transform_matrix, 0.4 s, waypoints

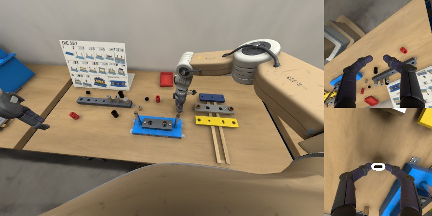R 447 -165 32, 0 0 -100, -100 0 0, 28, tips 0 -22 146, 0 22 146. L 327 398 235, 0 0 -100, 71 71 0, 24, tips 0 20 146, 0 -20 147. Base. Head -9 56. Camera 90 -9 596, 54 -9 -83, -15 -99 0
right matrix: 0.005 -1.000 -0.003 0.447 -1.000 -0.005 0.001 -0.165 -0.001 0.003 -1.000 0.032; gripper: 0.028; thumb: 0.000 -0.022 0.146; index: 0.000 0.022 0.146
left matrix: -0.707 0.707 0.002 0.327 0.707 0.707 0.001 0.398 0.000 0.002 -1.000 0.235; gripper: 0.024; thumb: 0.000 0.020 0.146; index: 0.000 -0.020 0.147
base: 0.000 0.000 0.000
head: -0.152 0.983

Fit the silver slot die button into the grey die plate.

right matrix: -0.030 -1.000 -0.001 0.433 -1.000 0.030 0.000 -0.152 0.000 0.001 -1.000 0.114; gripper: 0.013; thumb: 0.000 -0.009 0.141; index: 0.000 0.003 0.139
left matrix: -0.707 0.707 0.002 0.327 0.707 0.707 0.001 0.398 -0.001 0.002 -1.000 0.235; gripper: 0.025; thumb: 0.000 0.021 0.146; index: 0.000 -0.021 0.147
